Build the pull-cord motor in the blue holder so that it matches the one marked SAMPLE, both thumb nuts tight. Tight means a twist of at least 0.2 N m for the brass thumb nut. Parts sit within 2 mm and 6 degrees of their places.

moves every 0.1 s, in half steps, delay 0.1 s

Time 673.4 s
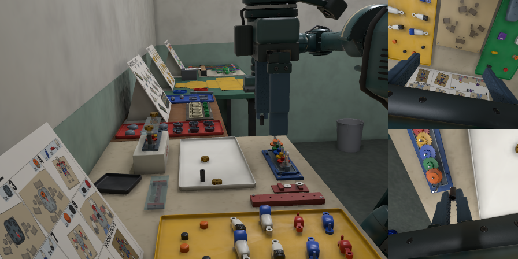C515 R552571561500600499400500499011e610517609 L525529382500600500499500400110e595473356

R540508507
R521510502
R506510500
R500508500
R500506500
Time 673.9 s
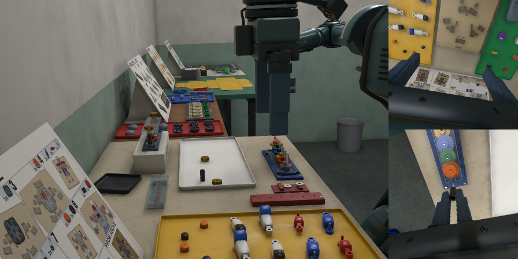C515 R561573563501600499400501499011e620512610 L525529382500600500499500400110e595473356

hold
hold
hold
R499502502
R499504502
R499508502
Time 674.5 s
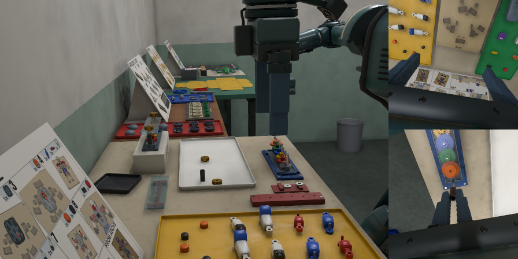C515 R561574563501600499400501499011e620512610 L525529382500600500499500400110e595473356

R500510500
R500510500
R500510500
R498510499
R499510497
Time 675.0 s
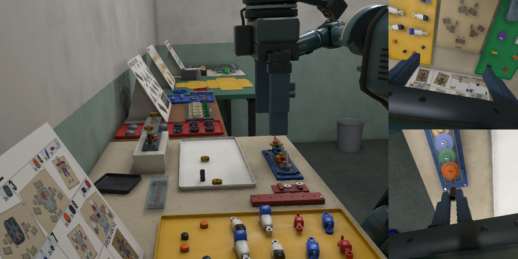C515 R561576563501600499400501499011e619512610 L525529382500600500499500400110e595473356

R501508498
R500506500
R500506500
R500506500
R500506500
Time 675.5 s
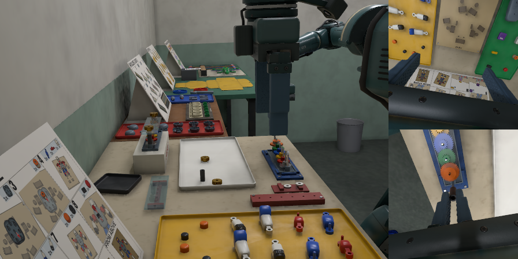C515 R561578563501600499400501499011e619513610 L525529382500600500499500400110e595473356

R499504502
R500500500
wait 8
R500502500
hold
R500504500
R502504501
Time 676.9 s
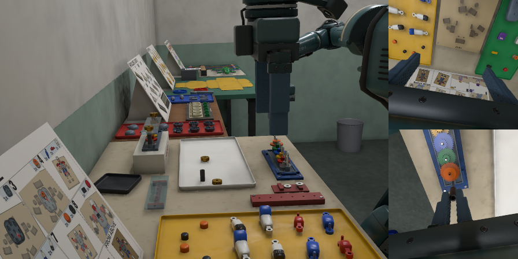C515 R561579563501600499400501499011e619513610 L525529382500600500499500400110e595473356

R500506500
R500504500
R500504500
R500504500
R500506500
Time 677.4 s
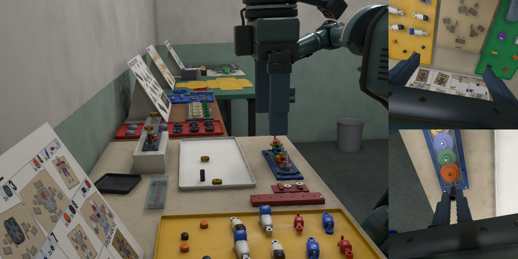C515 R561580563501600499400501499011e619513610 L525529382500600500499500400110e595473356

R500508500
R500510500
R500510500
R500510500
R500510500
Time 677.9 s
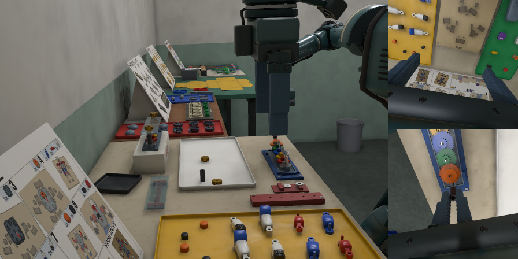C515 R561582563501600499400501499011e618513610 L525529382500600500499500400110e595473356

R500510500
R500510500
R500510500
R500510500
R500510500
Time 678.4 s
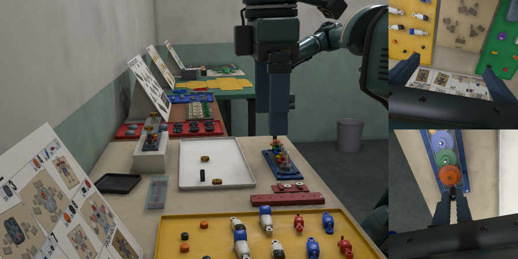C515 R561585563501600499400501499011e618514610 L525529382500600500499500400110e595473356

R500510500
hold
R500504500
R500504500
R500504500
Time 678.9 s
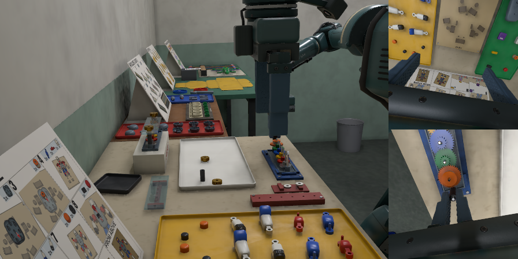C515 R561587563501600499400501499011e617514610 L525529382500600500499500400110e595473356

R500504500
R500504500
R500504500
R500504500
R500504500
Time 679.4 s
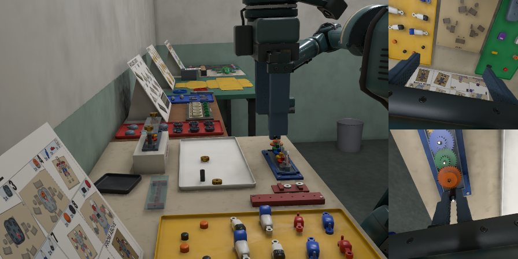C515 R561588563501600499400501499011e617515610 L525529382500600500499500400110e595473356

hold
R500502500
R500504500
hold
hold
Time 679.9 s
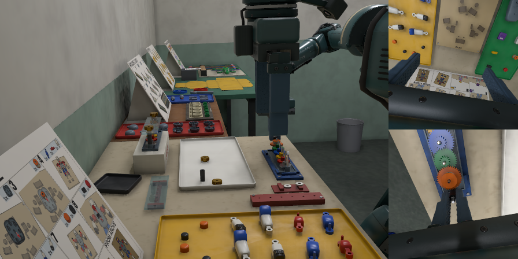C515 R561589563501600499400501499011e617515610 L525529382500600500499500400110e595473356

hold
R500502500
hold
R500504500
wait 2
R500502500500500500514
R500502500500500500511
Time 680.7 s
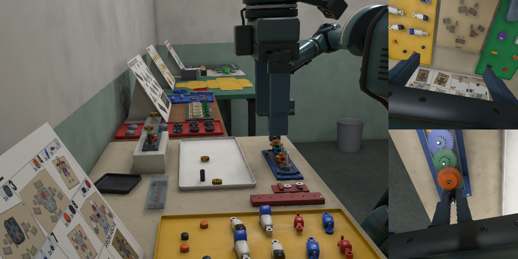C515 R561590563501600499400501499011e617515610 L525529382500600500499500400110e595473356

hold
hold
hold
hold
R500490500
R503476499
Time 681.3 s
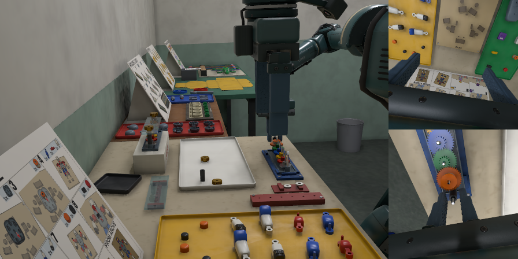C515 R561590563501600499400501499022e617515610 L525529382500600500499500400110e595473356

R500458500
R494446498
R478446485
R461454469
R449474456
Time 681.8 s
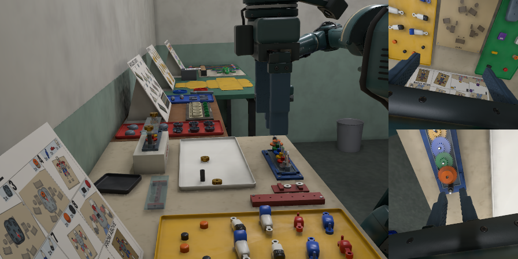C515 R558577561500600499400500498022e617514610 L525529382500600500499500400110e595473356

R441494449
R437502447
R437502447
R437502447
R437504447e420526458
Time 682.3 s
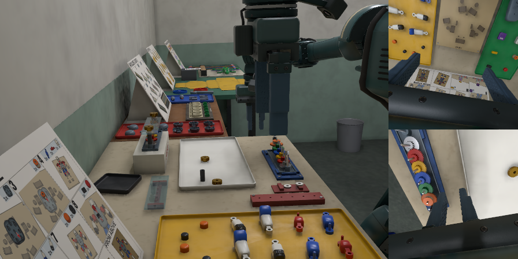C515 R542576547501600499400501499022e594527604 L525529382500600500499500400110e595473356

R437504447
R437504447
R437502447
R437502447
R437504447
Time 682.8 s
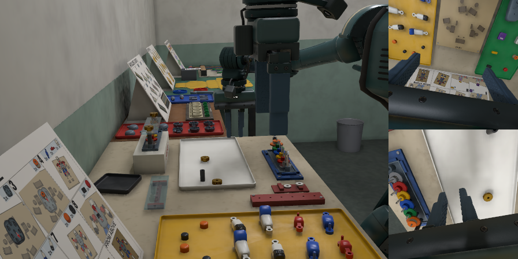C515 R525576532501600499400501499022e574533590 L525529382500600500499499400110e595473356

R437506447
R436504449
R436506449
R442516451
R450532457
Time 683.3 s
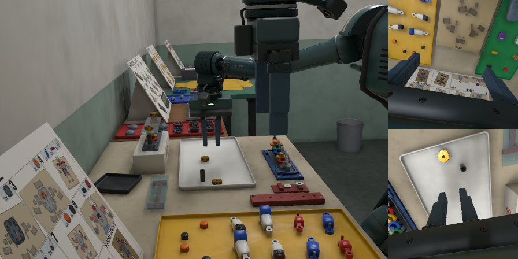C515 R508578518501600499400501499022e559535574 L525529382500600500499500400110e595473356

R469552475
R489564489
R498560499
R502548501
R502532501
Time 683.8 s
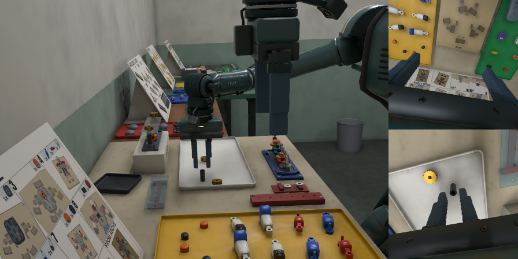C515 R503592513501600499400501499022e556539565 L525529382500600500499500400110e595473356

R500518500
R500508500
R502506501
hold
hold
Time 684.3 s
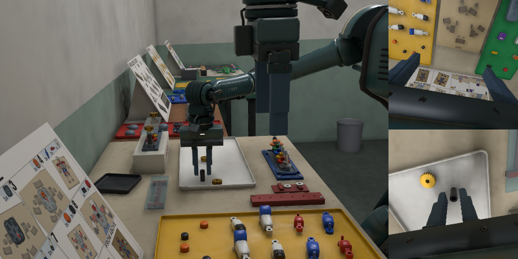C515 R503596513501600499400501499022e557541565 L525529382500600500499500400110e595473356

hold
R500500500500500500478
hold
hold
hold
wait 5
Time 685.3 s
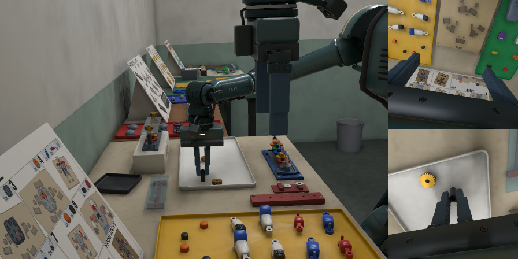C515 R503596513501600499400501499012e557541565 L525529382500600500499500400110e595473356

hold
R498490499
R498476499
R500458500
R501446503
R501434503
R506428502
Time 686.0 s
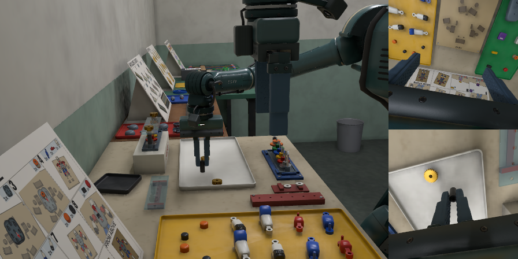C515 R503588513500600499400500499012e556538566 L525529382500600500499500400110e595473356

R521430502
R538440502e504472523
R556462505e512474535
R568482508e521486539
R575492506
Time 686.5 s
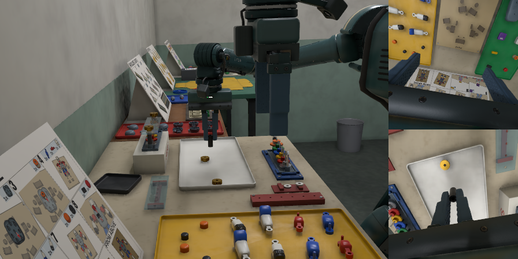C515 R511572514500600499400500499012e557531572 L525529382500600500499500400110e595473356

R580498506
R578500505e527488536
R577502507e525482536
R579502507e526490532
R580502506
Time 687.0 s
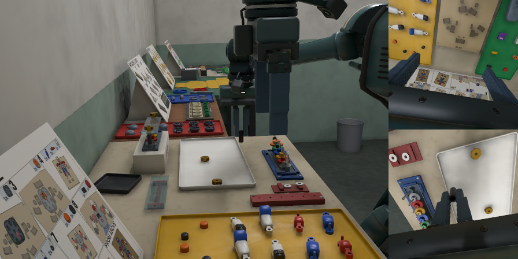C515 R532571516500600499400500499012e564528582 L525529382500600500499500400110e595473356

R577500507
R576500509
R572500507
R567502505
R556508505
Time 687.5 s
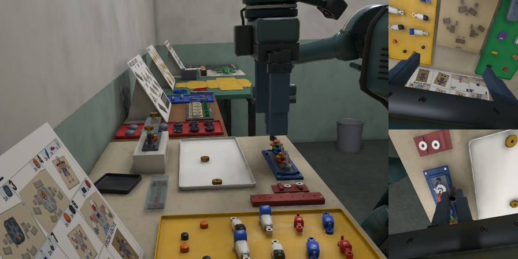C515 R552571518500600499400500499012e571529589 L525529382500600500499500400110e595473356

R543510506
R523510503
R506510500
R501508498
R500504500
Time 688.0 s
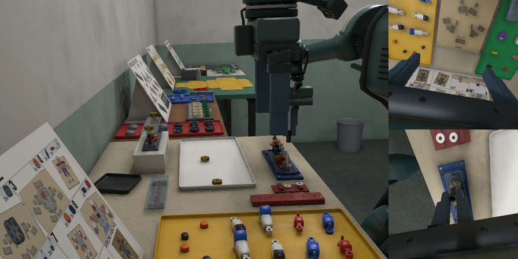C515 R562573519500600499400500499012e574530592 L525529382500600500499500400110e595473356

R500502500
hold
hold
hold
R499504497
R499510497
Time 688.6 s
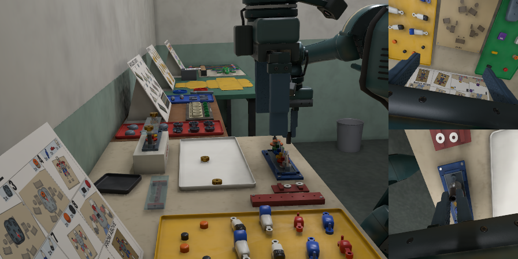C515 R562574519501600499400500499012e574530592 L525529382500600500499500400110e595473356

R499516497
R501516498
R501512498
R501508498
hold
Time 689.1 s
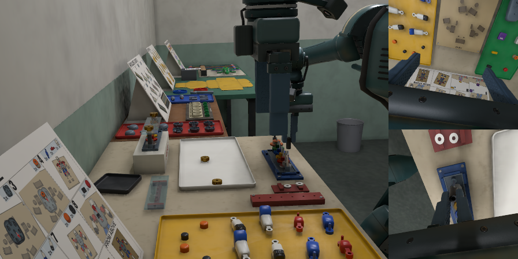C515 R562578518501600499400501499012e575532591 L525529382500600500499500400110e595473356

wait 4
R497502501
hold
hold
R500502500
hold
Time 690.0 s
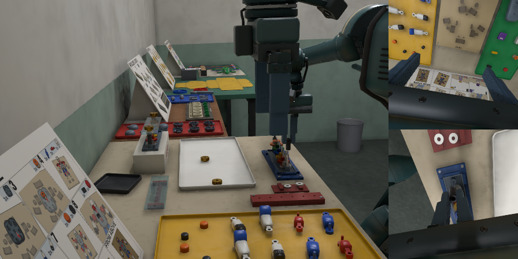C515 R562578518501600499400501499012e575532591 L525529382500600500499500400110e595473356

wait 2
R497500501
hold
R499502502
hold
R500502500
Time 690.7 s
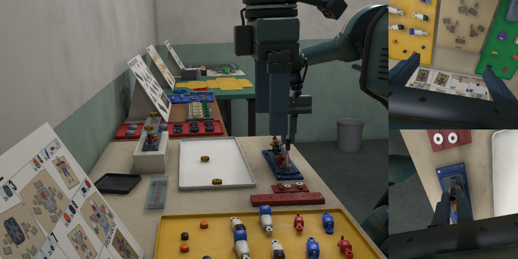C515 R561578519501600499400501499012e575532591 L525529382500600500499500400110e595473356

R500504500
R500504500
R500504500
R500504500
R500504500
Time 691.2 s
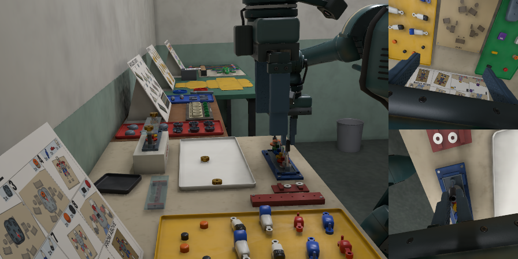C515 R561579519500600499400500499012e575533592 L525529382500600500499500400110e595473356

R500506500
R500508500
R500508500
R500510500
R500510500
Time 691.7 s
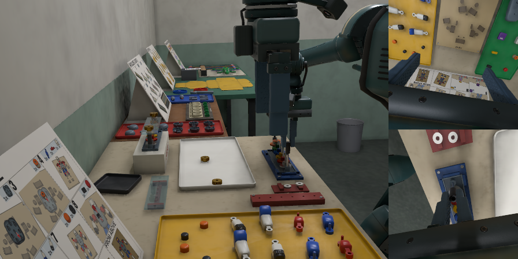C515 R561581519501600499400501499012e576533592 L525529382500600500499500400110e595473356

R499510502
R499510502
R500510500
R500510500
R500512500
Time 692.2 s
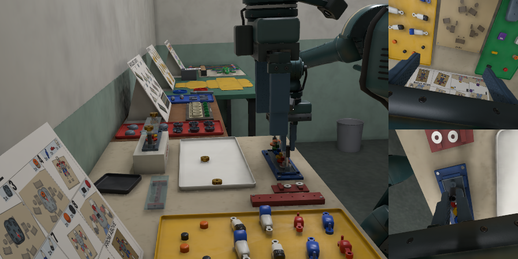C515 R561583519501600499400501499012e576535592 L525529382500600500499500400110e595473356

R500512500
R500510500
R500508500
R500510500
R498510499
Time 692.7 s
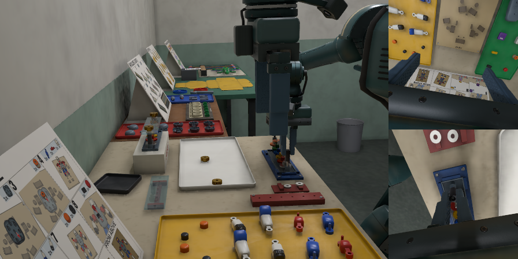C515 R561586519500600499400500499012e577536592 L525529382500600500499500400110e595473356

R498506499
R500504500
R500504500
R499504502
R499504502
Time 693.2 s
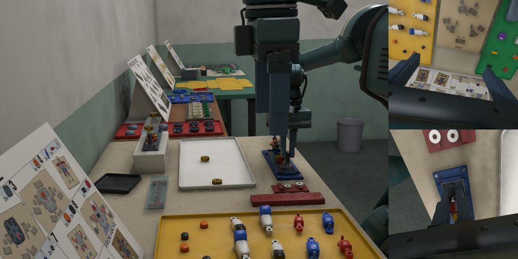C515 R561588519501600499400501499012e577537592 L525529382500600500499500400110e595473356

R499504502
R500506500
hold
R498504499
R498504499
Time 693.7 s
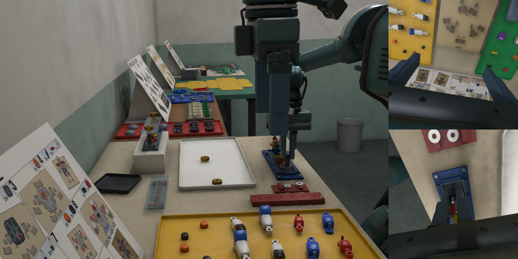C515 R561589519501600499400501499012e577537592 L525529382500600500499500400110e595473356

R500504500
R500504500
hold
hold
R500500500500500500514
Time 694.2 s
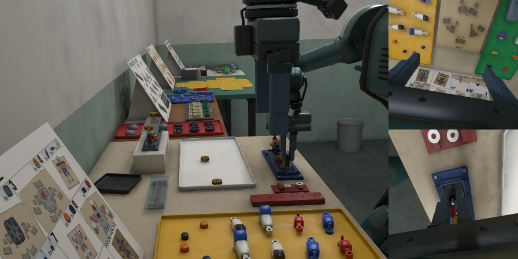C515 R561590519500600499400500499012e578537592 L525529382500600500499500400110e595473356

R500500500500500500510
hold
hold
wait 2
R500488500
R500472500
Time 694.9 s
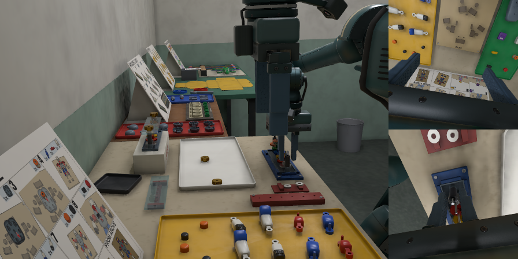C515 R561590519500600499400500499022e578537592 L525529382500600500499500400110e595473356

R500454500
R498442499
R498442499
R501452498
R500468500
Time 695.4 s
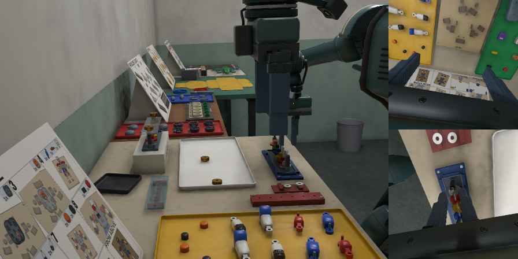C515 R561578519500600499400500499022e575533591 L525529382500600500499500400110e595473356

R500480500
R500490500
hold
hold
hold
B500504500
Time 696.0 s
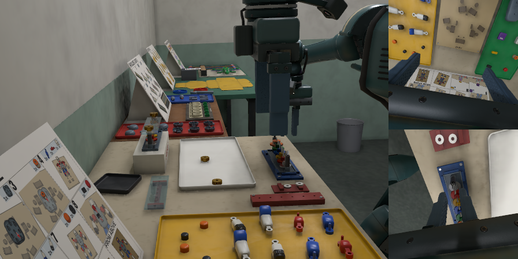C515 R561573519500600499400500499022e574530591 L525529382500600500499500400110e595473356

B500511500
B500519500
B500525500
B500529500
B500532500
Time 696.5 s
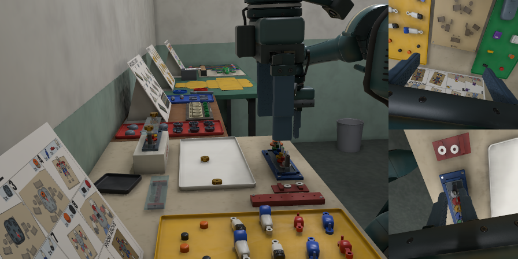C515 R561573512500600499400500499022e574530584 L525529375500600500499500400110e595473348

B500532500
B500531500
B500528500
B500523500
B500516500
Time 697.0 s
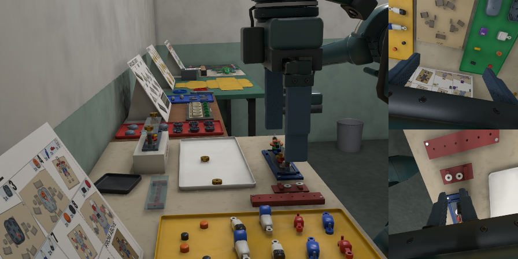C515 R561573495501600499400501499022e573530567 L524529358500600500499500400110e595473332

B500508500
hold
hold
hold
hold
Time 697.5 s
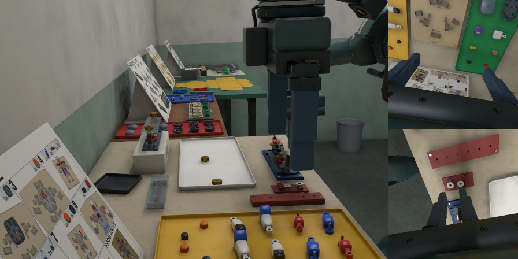C515 R561573490500600499400500499022e573530563 L524529354500600500499500400110e595473327

hold
R489500500500500500540
R474500500500500500540
R456500502500500500536
R441502502
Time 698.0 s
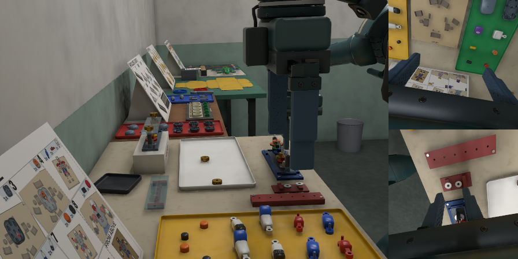C515 R558573490501600499400501499037e573530562 L524529354500600500499500400110e595473327

R428502504
R419502504
R414502505
R414502505
R412502504
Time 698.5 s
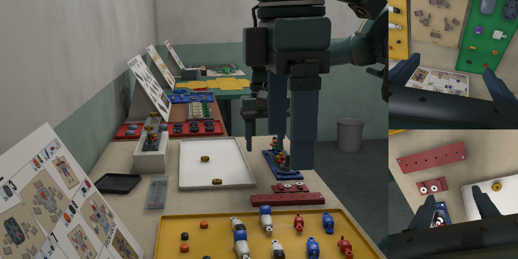C515 R539573491501600499400501499064e568530559 L524529354500600500499500400110e595473327

R413504502
R416504501
R416502501
R416502501
R414502500
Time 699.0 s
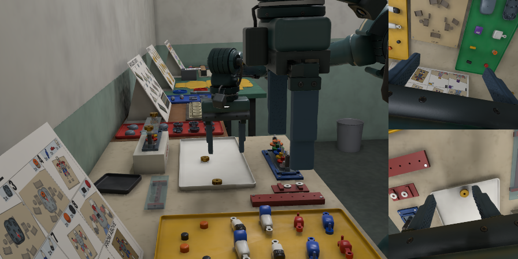C515 R515574491501600499400501499064e561530550 L524529354500600500499500400110e595473327

R413504502
R414504505
R414504505
R417508504
R424516502
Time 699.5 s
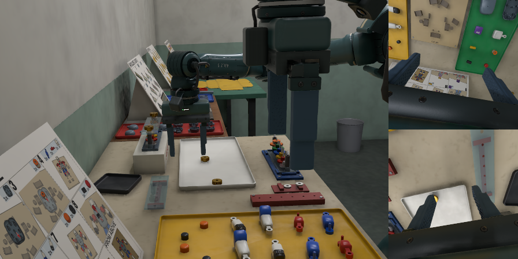C515 R492575492501600499400501499064e552527537 L524529354500600500499500400110e595473327

R433526501
R448532501
R461532500
R477524499
R487514499
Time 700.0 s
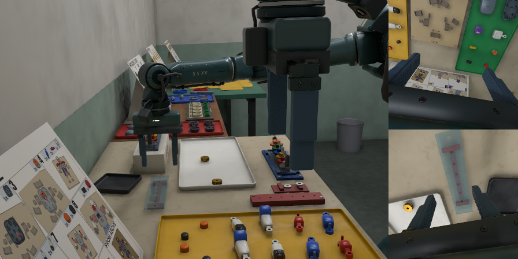C515 R476582492501600499400501499064e546526520 L524529354500600500499500400110e595473327

R495508502
R497504501
R497502501
hold
hold
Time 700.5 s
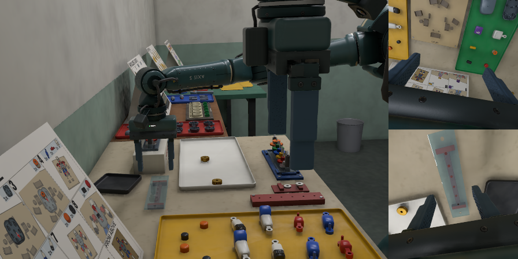C515 R474584492501600499400501499064e545526517 L524529354500600500499500400110e595473327

hold
R500506500
R500516500
R501528498
R501538498
R500546500
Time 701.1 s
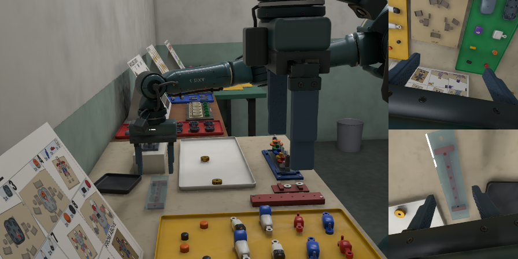C515 R474587492501600499400501499064e546528517 L524529354500600500499500400110e595473327

R499548502
R499542502
R500534500
R500520500
R500510500
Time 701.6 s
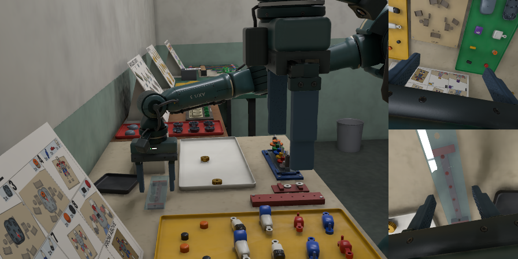C515 R474599492501600499400501499064e546532513 L524529354500600500499500400110e595473327

R502506501
hold
R500502500500502500500
hold
R501500498
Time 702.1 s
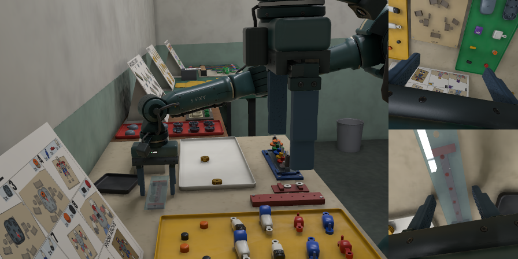C515 R474600493501600499400501499064e546533513 L524529354500600500499500400110e595473327

hold
hold
hold
R500500500500500500460
R499500502500500500460
R497500501500500500460
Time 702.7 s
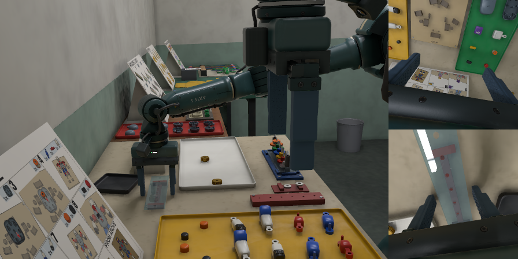C515 R474600492501600499400501499059e546533513 L524529354500600500499500400110e595473327

R498500499500500500460
R501500498500500500490
R500500500500500500490
R500500500500500500490
R500500500
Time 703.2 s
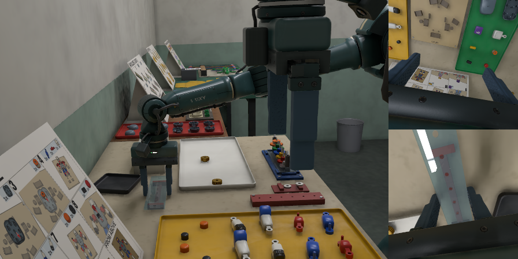C515 R474600493501600499400501499047e546533512 L524529354500600500499500400110e595473327

hold
hold
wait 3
R500490500
R502480501
R506464500
